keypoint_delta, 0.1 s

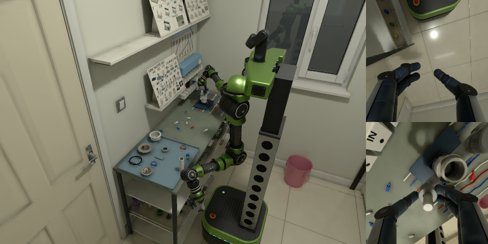R 176 1050 2040, 0 100 0, 92 0 38, 32, tips 0 -25 145, 12 24 147, -12 24 146. L 81 1216 896, 0 100 0, 68 0 -73, 26, tips 0 22 146, 12 -21 146, -12 -21 146. Base. Camera 1980, 0 56 83, 100 0 0

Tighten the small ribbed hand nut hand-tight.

R499500500514501512488500489t500502500i500498500m500497500 L500500500497500503503500497i500500500m500500500 B500500500
